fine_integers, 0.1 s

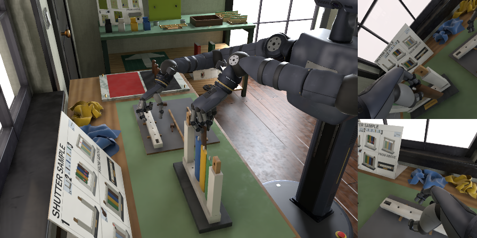R 595 -379 77, 13 49 -86, 97 -25 0, 49, tips 15 15 124, 23 79 125, 6 79 125, -10 40 66, -22 39 59. L 572 -50 202, 2 12 -99, -96 27 1, 5, tips 16 -37 124, 23 -57 125, 7 -56 125, -10 -43 56, -22 -42 51. Base. Camera 1043 583 718, -44 -73 -52, -86 52 0
59458,-37864,7745,-21791,-16817,-5934,4891,1527,1497,12393,2318,7884,12516,600,7892,12511,-1025,4018,6623,-2173,3937,5936,57234,-4984,20199,-18404,24304,1195,457,1557,-3679,12380,2322,-5652,12526,663,-5621,12484,-1038,-4336,5557,-2194,-4182,5052,0,0,0

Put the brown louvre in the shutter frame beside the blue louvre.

59759,-38690,7359,-22155,-16708,-5808,4919,1530,1474,12393,2315,7851,12511,598,7897,12507,-1029,4008,6620,-2093,3946,5881,57778,-4745,20080,-18375,24226,1119,0,1744,-5485,11704,2157,-4746,12208,585,-4759,12086,-1061,-4368,5534,-2122,-4095,5113,2,-2,0
